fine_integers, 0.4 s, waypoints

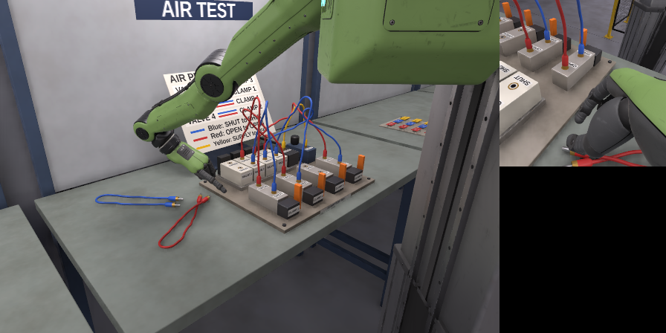R 374 -479 931, -18 -42 -89, -88 47 -5, 2, tips 19 32 125, 21 64 125, 6 33 91, -18 145 97. Base. Camera 198 434 1361, 4 -92 -39, -100 -5 0
37444,-47895,93093,13886,-23573,3936,203,1944,3150,12454,2102,6380,12510,555,3327,9138,-1789,14468,9718,0,0,0

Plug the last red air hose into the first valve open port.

37412,-47839,89441,13878,-23567,3930,156,1951,3164,12452,2087,6326,12427,557,3320,9134,-1775,14549,9681,2,0,-3
